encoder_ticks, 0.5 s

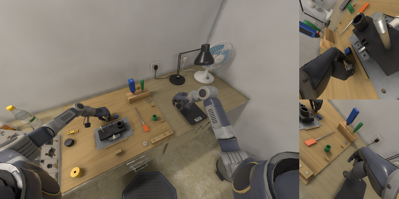R joints 49 36 -54 90 49 -78 -28, 524 -199 184, -1 1 -100, 76 65 0, 19, tips 15 23 125, 15 71 126, 6 43 74, -10 40 66, -21 39 59. L joints 55 60 -102 48 116 -47 -93, 538 313 28, 11 5 -99, -41 91 0, 6, tips 15 -31 124, 16 -60 125, 7 -44 68, -10 -41 60, -21 -40 55. Torso joints 672. Base. Head -2 50. Camera 111 -2 759, 64 -2 -77, -3 -100 0
2604,2457,1436,3072,2602,1161,1729,19,15,23,125,15,71,126,6,43,74,-10,40,66,-21,39,59,2675,2725,886,2599,3369,1510,988,6,15,-31,124,16,-60,125,7,-44,68,-10,-41,60,-21,-40,55,672,0,0,2048,2026,2616

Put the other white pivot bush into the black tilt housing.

2604,2457,1436,3071,2602,1161,1729,19,15,23,125,15,71,126,6,43,74,-10,40,66,-21,39,59,2675,2725,886,2599,3368,1510,988,6,16,-30,124,15,-60,126,7,-44,69,-10,-42,60,-21,-40,55,672,0,0,2048,2027,2616
